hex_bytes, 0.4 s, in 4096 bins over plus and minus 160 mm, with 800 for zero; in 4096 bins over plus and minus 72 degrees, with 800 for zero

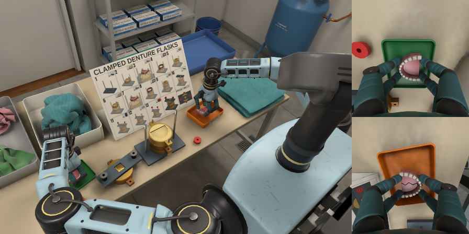R 187 855 837, 0 100 0, 58 0 -81, 31, tips 19 -24 131, 19 24 130, -19 25 131, -19 -24 131. L -308 878 497, 1 100 1, -73 0 69, 36, tips 19 26 131, 19 -26 131, -19 -27 131, -19 26 131. Base. Camera 900, 5 74 67, 100 -7 0

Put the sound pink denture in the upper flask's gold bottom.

8057FF89C800800800DA88008008008008008008008008008008008007FF80679680280F801D5E8007C47EB8008697DA80086C7E18007A37DA800800800
